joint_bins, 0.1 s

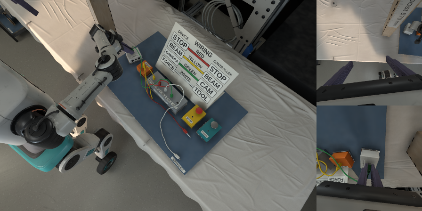R joints 87 3 -109 64 -119 76 -77, 638 -74 87, 47 -29 -83, 53 85 0, 13. L joints 116 72 -80 117 -79 105 -134, 408 336 365, 29 0 -96, 0 -100 0, 128. Torso joints 316. Base. Camera 153 -604 976, 30 20 -93, 56 -83 0

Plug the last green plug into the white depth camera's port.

127 128 128 127 128 127 128 0 128 128 128 128 128 128 128 255 128 128 128 128
